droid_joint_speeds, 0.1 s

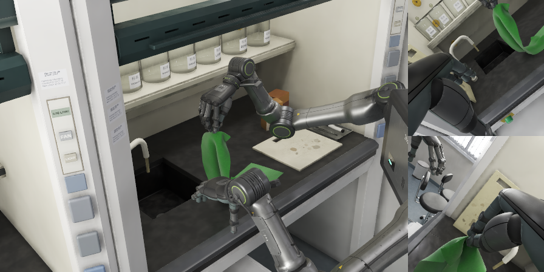R joints 57 32 99 67 -93 -8, 719 -182 345, 21 27 -94, 58 74 34, 0, tips 18 45 150, 24 60 149, 4 59 149, -15 58 145, -33 60 130. L joints 50 32 104 68 -96 -11, 686 204 279, 15 -20 -97, -55 80 -25, 114, tips 18 13 147, 25 -124 148, 5 -125 149, -15 -125 145, -33 -123 122. Torso joints 732. Camera 621 1296 1117, 8 -88 -47, -100 -7 -5

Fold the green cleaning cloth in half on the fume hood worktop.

[0.27, 0.14, -0.09, 0.16, -0.11, 0.14, 1.00, 0.000, 0.000, 0.000, 0.000, 0.000, 0.000, 0.000, 0.000, 0.000, 0.000, 0.000, 0.000, 0.000, 0.000, 0.000, 0.00, 0.00, 0.00, 0.00, 0.00, 0.00, 0.00, 0.000, 0.000, 0.000, 0.000, 0.000, 0.000, 0.000, 0.000, 0.000, 0.000, 0.000, 0.000, 0.000, 0.000, 0.000, 0.000]
